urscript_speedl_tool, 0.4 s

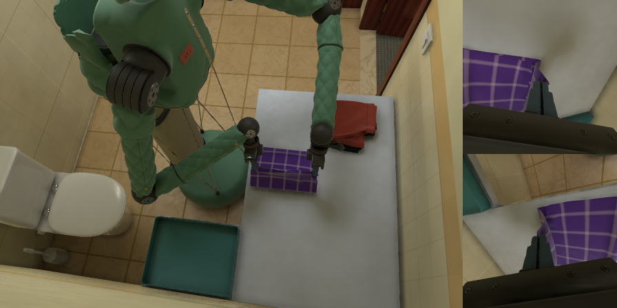R -58 1415 529, 7 89 -44, 16 43 89, 2. L 194 1411 491, -6 91 -42, -13 -42 -90, 2. Base. Camera 1547, -10 92 38, 99 11 0

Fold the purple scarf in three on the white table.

speedl(in_tool([0.001, 0.131, 0.000, 0.40, 0.06, -0.04]), a=5) # right
rq_move(255) # right
speedl(in_tool([0.001, -0.134, 0.003, -0.40, -0.02, -0.01]), a=5) # left
rq_move(255) # left
set_base([0.000, 0.000, 0.000])
